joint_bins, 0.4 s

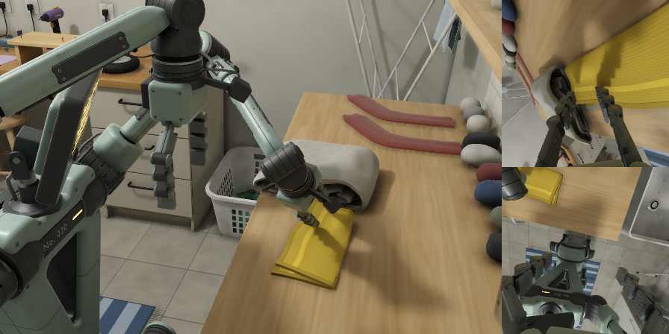R joints 160 23 -116 81 -29 108 -127, 398 -86 268, 0 0 -100, 0 -100 0, 116. L joints 141 20 -132 98 -78 95 36, 568 232 55, 23 63 -74, -25 -70 -67, 41. Torso joints 226. Camera 628 -669 629, -20 86 -47, 97 23 2

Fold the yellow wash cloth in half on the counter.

128 128 128 128 128 128 128 255 130 133 126 125 125 129 119 176 128
